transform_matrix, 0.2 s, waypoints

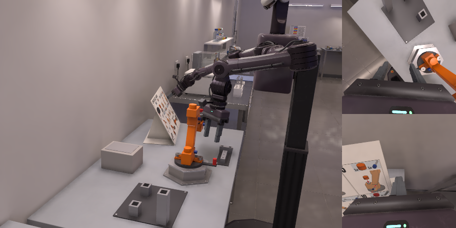R 768 -362 974, 73 14 -67, 19 -98 0, 0. L 232 474 1065, 8 11 -99, 80 -60 0, 60. Base. Camera -41 1680 1525, 34 -90 -29, -93 -36 4
right matrix: 0.656 0.194 0.730 0.768 0.128 -0.981 0.145 -0.362 0.744 -0.001 -0.668 0.974; gripper: 0.000
left matrix: 0.593 0.801 0.082 0.232 0.794 -0.598 0.107 0.474 0.135 0.001 -0.991 1.065; gripper: 0.060
base: 0.000 0.000 0.000

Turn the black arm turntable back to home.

right matrix: 0.667 0.186 0.722 0.767 0.126 -0.983 0.137 -0.357 0.734 0.000 -0.679 0.974
left matrix: 0.593 0.801 0.083 0.232 0.793 -0.599 0.109 0.474 0.137 0.001 -0.991 1.065
